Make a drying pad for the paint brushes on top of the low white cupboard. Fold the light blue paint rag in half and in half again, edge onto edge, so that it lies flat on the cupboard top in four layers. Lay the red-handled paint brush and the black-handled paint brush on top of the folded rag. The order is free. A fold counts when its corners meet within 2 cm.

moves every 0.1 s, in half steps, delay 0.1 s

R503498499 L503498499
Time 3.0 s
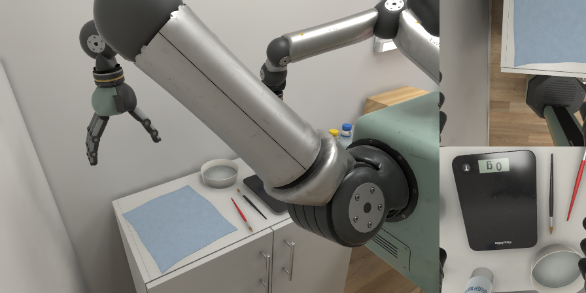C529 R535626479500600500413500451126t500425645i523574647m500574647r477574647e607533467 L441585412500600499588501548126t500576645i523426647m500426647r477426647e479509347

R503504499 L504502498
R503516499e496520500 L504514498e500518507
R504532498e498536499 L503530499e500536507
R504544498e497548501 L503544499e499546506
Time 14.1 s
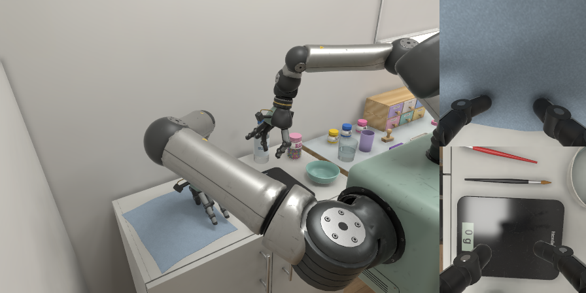C529 R536634482479597485441500581040t500470645i523601631m500528647r477601631e624560475 L476672462500600500441500581039t500529645i523398629m500472646r477398629e471573393

Lt500499501
L502510497t500496501m500504501
L502508497t500496500
Lt500495500m500504500
L502508497t500495500m500505500
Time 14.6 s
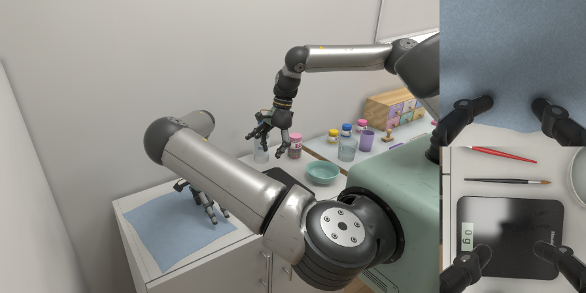C529 R536634483479597485441500581040t500470645i523601631m500528647r477601631e624560475 L476672462500600500441500581035t500527645i523398629m500474646r477398629e471573393

Lt500495500
Lt500495500m500504500
Lt500495500m500504500
Lm500504500
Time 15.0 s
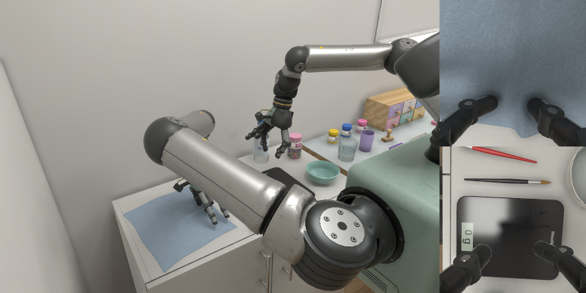C529 R536634483479597485441500581040t500470645i523601631m500528647r477601631e624560475 L476672462500600500441500581026t500522645i523398629m500479646r477398629e471573393

Lt500496500
Lt500496501m500503501
Lm500503501
Lt500496501m500504501
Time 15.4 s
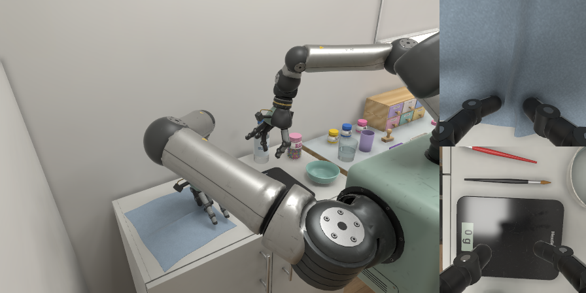C529 R536634483479597485441500581040t500470645i523601631m500528647r477601631e624560475 L476672462500600500441500581018t500518645i523398629m500482646r477398629e471573393

Lt500495500m500504500
Lt500495500m500505500
Lt500495500m500505500
Lt500496500m500504500
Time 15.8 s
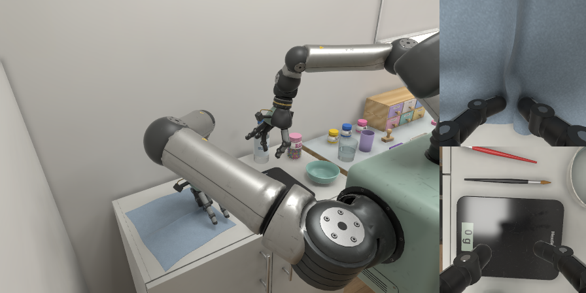C529 R536634483479597485441500581040t500470645i523601631m500528647r477601631e624560475 L476672462500600500441500581008t500513645i523398629m500487646r477398629e471573393

Lt500496500m500504500
L503506495t500496500m500504500
L503500495t500498501
L500494496t500501500m500504500
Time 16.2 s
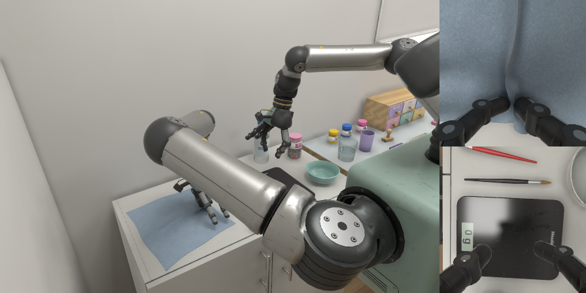C529 R536634483479597485441500581040t500470645i523601631m500528647r477601631e624560475 L477672462500600500441500581002t500510645i523398629m500490646r477398629e471573393

L502494497m500505500
Lm500506500
R504498498 Lm500506500
L501496498m500507499
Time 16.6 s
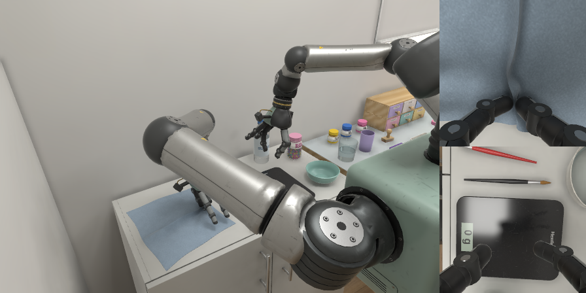C529 R536634483479597485441500581040t500470645i523601631m500528647r477601631e624560475 L477671462500600499441501581001t500512645i523398629m500493648r477398629e471573392

Lt500495498i500500501m500507496r500500501
Lt500488495i500504503m500516491r500504503
Lt500482492i500506505m500524485r500506505
L499498497t500481491i500509507m500527484r500509507
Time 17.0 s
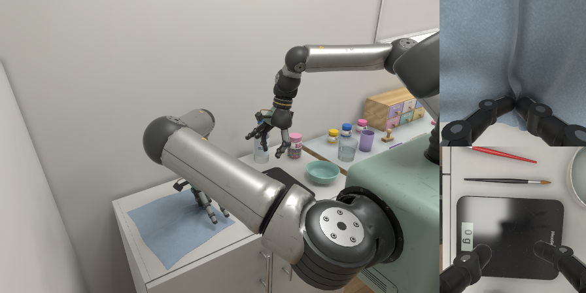C529 R536634483479597485441500581040t500470645i523601631m500528647r477601631e624560475 L476671462501600499441501581000t500512645i523400631m500495647r477400631e471573392

Li500506505r500506505
L501500498i500503502r500503502
Li500501501r500501501
Li500501501r500501501
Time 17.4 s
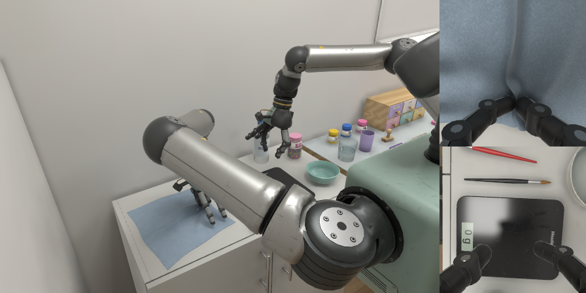C529 R536634483479597485441500581040t500470645i523601631m500528647r477601631e624560475 L476671461500600499441501581000t500511645i523410639m500495647r477410639e471573392

Li500503502r500503502
Lt500485493i500502501m500522487r500502501
Lt500498497i500496497m500505494r500496497
Lt500513500i500487490m500485499r500487490
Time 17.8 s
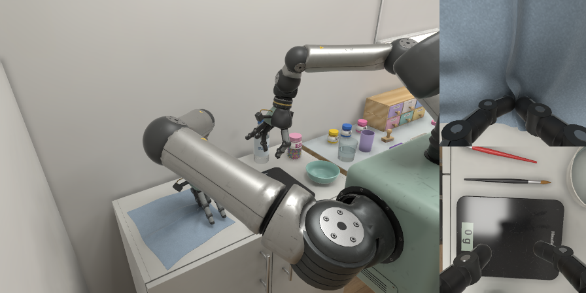C529 R536634483479597485441500581040t500470645i523601631m500528647r477601631e624560475 L476671462500600499441501581000t500511645i523414642m500495647r477414642e471573392

Lt500518500m500478500
Lt500519501i500490492m500476502r500490492
Lt500511500i500495496m500486501r500495496
Lt500505500i500495496m500495500r500495496
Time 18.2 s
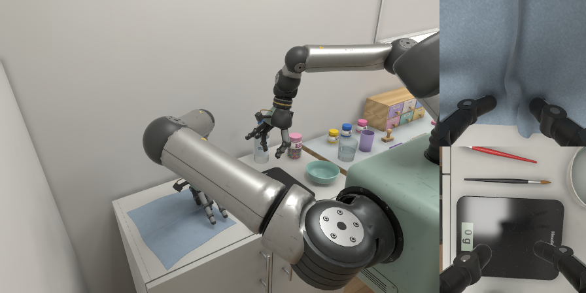C529 R536634483479597485441500581040t500470645i523601631m500528647r477601631e624560475 L476671462500600499441501581035t500527645i523405635m500474647r477405635e471573392

hold
hold
Li500496496r500496496
hold
Li500497497r500497497
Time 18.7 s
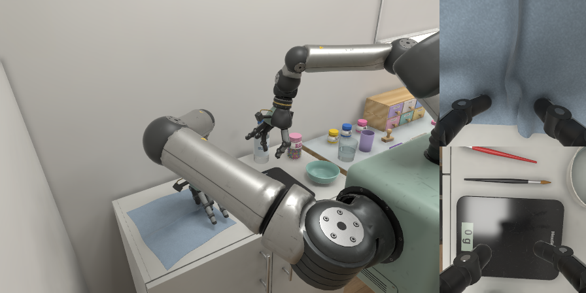C529 R536634483479597485441500581040t500470645i523601631m500528647r477601631e624560475 L476671462500600499441501581040t500530645i523400632m500472647r477400632e471573392

hold
hold
R492502498499500502500 L501484498
R472508497498500503500 L501458498
R449514495497500505500 L498434496i500496496r500496496e510464495
